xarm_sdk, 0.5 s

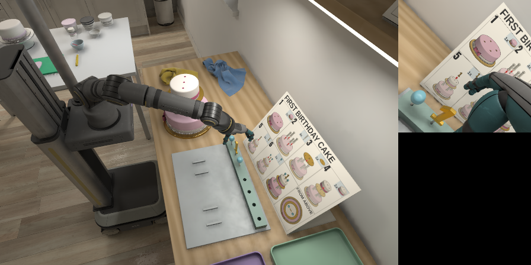R 594 -294 134, 0 0 -100, 100 0 0, 81, tips 13 -10 103, 20 89 104, 5 90 105. Base. Camera 365 -829 882, 10 63 -77, 98 -20 -4
arm.set_servo_cartesian([594.3, -293.6, 133.9, -179.9, 0.0, 89.9])
arm.set_gripper_position(850)
arm.move_thumb(12.7, -10.2, 102.9)
arm.move_index(20.0, 89.4, 104.2)
arm.move_middle(5.2, 89.6, 104.9)
base.move(0.0, 0.0, 0.0)

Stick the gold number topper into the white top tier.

arm.set_servo_cartesian([596.2, -292.9, 94.2, -179.9, 0.0, 89.9])
arm.set_gripper_position(510)
arm.move_thumb(12.8, 12.9, 104.1)
arm.move_index(19.9, 71.9, 105.0)
arm.move_middle(5.1, 70.3, 104.9)
base.move(0.1, -0.1, 0.0)
